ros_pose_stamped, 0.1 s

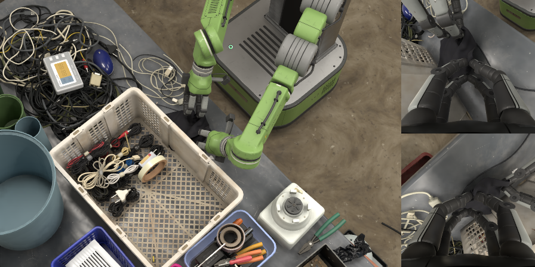R 583 150 39, 41 19 -89, 47 80 39, 0, tips 19 1 145, 18 17 145, -18 4 148, -18 -7 148. L 617 249 39, 0 -63 -77, -65 59 -48, 0, tips 18 8 148, 18 -7 148, -18 -5 149, -18 5 149. Camera 1145 805 1795, -28 -30 -91, -75 66 1
right_pose: {position: {x: 0.5833, y: 0.1503, z: 0.0391}, orientation: {x: 0.279, y: 0.932, z: 0.156, w: 0.172}}
right_gripper: {position: 0.0004}
right_thumb: {thumb_x: 0.0188, thumb_y: 0.0007, thumb_z: 0.1451}
right_index: {index_x: 0.0184, index_y: 0.0171, index_z: 0.1454}
right_middle: {middle_x: -0.0184, middle_y: 0.0041, middle_z: 0.1481}
right_ring: {ring_x: -0.0184, ring_y: -0.0067, ring_z: 0.1479}
left_pose: {position: {x: 0.6171, y: 0.2486, z: 0.0388}, orientation: {x: 0.324, y: -0.884, z: 0.315, w: 0.115}}
left_gripper: {position: 0.0000}
left_thumb: {thumb_x: 0.0180, thumb_y: 0.0080, thumb_z: 0.1483}
left_index: {index_x: 0.0184, index_y: -0.0072, index_z: 0.1482}
left_middle: {middle_x: -0.0184, middle_y: -0.0053, middle_z: 0.1487}
left_ring: {ring_x: -0.0184, ring_y: 0.0054, ring_z: 0.1487}

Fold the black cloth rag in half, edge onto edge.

right_pose: {position: {x: 0.5801, y: 0.1539, z: 0.0365}, orientation: {x: 0.256, y: 0.939, z: 0.096, w: 0.210}}
right_gripper: {position: 0.0000}
right_thumb: {thumb_x: 0.0180, thumb_y: 0.0050, thumb_z: 0.1430}
right_index: {index_x: 0.0184, index_y: 0.0103, index_z: 0.1426}
right_middle: {middle_x: -0.0184, middle_y: -0.0116, middle_z: 0.1403}
right_ring: {ring_x: -0.0184, ring_y: 0.0087, ring_z: 0.1405}
left_pose: {position: {x: 0.6170, y: 0.2505, z: 0.0374}, orientation: {x: 0.308, y: -0.891, z: 0.315, w: 0.113}}
left_gripper: {position: 0.0004}
left_thumb: {thumb_x: 0.0180, thumb_y: -0.0047, thumb_z: 0.1425}
left_index: {index_x: 0.0184, index_y: 0.0091, index_z: 0.1405}
left_middle: {middle_x: -0.0184, middle_y: 0.0109, middle_z: 0.1407}
left_ring: {ring_x: -0.0184, ring_y: -0.0109, ring_z: 0.1407}
